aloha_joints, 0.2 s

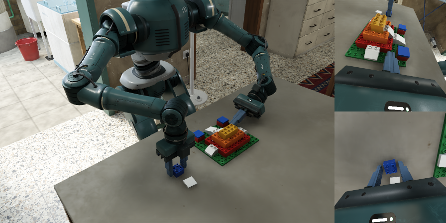R joints 71 53 -79 88 -101 85 -146, 501 -318 21, 0 0 -100, 1 100 0, 44. L joints 53 35 -74 86 -57 43 -75, 470 -10 21, -1 -91 -42, -100 1 -1, 0. Torso joints 342. Base. Camera 952 -687 626, -66 50 -56, 63 78 -4
[0.921, 0.606, -1.289, 1.499, -0.998, 0.747, -1.311, 0.00, 1.248, 0.932, -1.384, 1.528, -1.759, 1.489, -2.544, 0.40, 0.342, 0.000, 0.000, 0.000]

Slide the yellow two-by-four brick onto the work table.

[0.921, 0.606, -1.293, 1.496, -1.003, 0.748, -1.311, 0.00, 1.248, 0.931, -1.384, 1.527, -1.759, 1.490, -2.545, 0.40, 0.342, 0.000, 0.000, 0.000]
